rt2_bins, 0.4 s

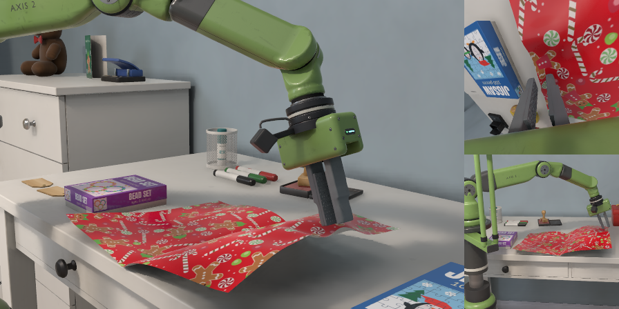R 629 -180 80, 24 -26 -93, -65 67 -36, 16. Camera 549 -886 306, -8 98 -19, 100 8 0

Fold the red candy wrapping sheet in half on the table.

0 127 129 134 130 128 128 178
